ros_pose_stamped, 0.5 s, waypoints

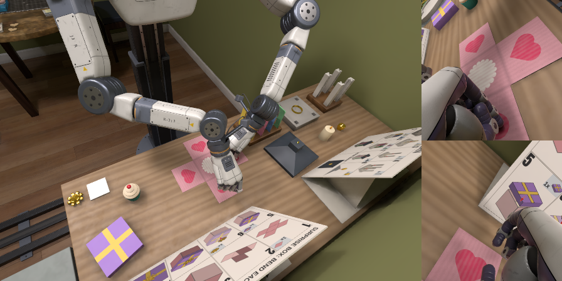R 584 -4 52, -6 0 -100, 100 1 -6, 15, tips 17 26 106, 17 68 108, 6 43 74, -10 40 66, -21 39 60. L 468 88 11, 0 0 -100, -11 99 0, 0, tips 21 -44 81, 19 -38 119, 6 -44 74, -10 -40 66, -22 -39 60. Camera 796 -249 687, -48 36 -80, 50 86 8
right_pose: {position: {x: 0.5839, y: -0.0035, z: 0.0519}, orientation: {x: -0.702, y: -0.711, z: 0.020, w: 0.023}}
right_gripper: {position: 0.0146}
right_thumb: {thumb_x: 0.0168, thumb_y: 0.0259, thumb_z: 0.1063}
right_index: {index_x: 0.0173, index_y: 0.0676, index_z: 0.1075}
right_middle: {middle_x: 0.0061, middle_y: 0.0433, middle_z: 0.0743}
right_ring: {ring_x: -0.0097, ring_y: 0.0399, ring_z: 0.0662}
right_little: {little_x: -0.0212, little_y: 0.0391, little_z: 0.0597}
left_pose: {position: {x: 0.4676, y: 0.0879, z: 0.0111}, orientation: {x: 0.057, y: -0.998, z: 0.002, w: 0.001}}
left_gripper: {position: 0.0000}
left_thumb: {thumb_x: 0.0211, thumb_y: -0.0442, thumb_z: 0.0806}
left_index: {index_x: 0.0191, index_y: -0.0379, index_z: 0.1195}
left_middle: {middle_x: 0.0059, middle_y: -0.0436, middle_z: 0.0743}
left_ring: {ring_x: -0.0099, ring_y: -0.0403, ring_z: 0.0662}
left_little: {little_x: -0.0225, little_y: -0.0389, little_z: 0.0598}

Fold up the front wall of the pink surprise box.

right_pose: {position: {x: 0.5670, y: -0.0030, z: 0.0681}, orientation: {x: -0.703, y: -0.711, z: 0.020, w: 0.023}}
right_gripper: {position: 0.0144}
right_thumb: {thumb_x: 0.0170, thumb_y: 0.0258, thumb_z: 0.1070}
right_index: {index_x: 0.0173, index_y: 0.0677, index_z: 0.1075}
right_middle: {middle_x: 0.0060, middle_y: 0.0439, middle_z: 0.0743}
right_ring: {ring_x: -0.0098, ring_y: 0.0400, ring_z: 0.0660}
right_little: {little_x: -0.0214, little_y: 0.0391, little_z: 0.0597}
left_pose: {position: {x: 0.4682, y: 0.0889, z: 0.0083}, orientation: {x: 0.057, y: -0.998, z: 0.002, w: 0.000}}
left_thumb: {thumb_x: 0.0217, thumb_y: -0.0450, thumb_z: 0.0810}
left_index: {index_x: 0.0181, index_y: -0.0422, index_z: 0.1217}
left_middle: {middle_x: 0.0061, middle_y: -0.0437, middle_z: 0.0750}
left_ring: {ring_x: -0.0099, ring_y: -0.0401, ring_z: 0.0663}
left_little: {little_x: -0.0221, little_y: -0.0384, little_z: 0.0603}
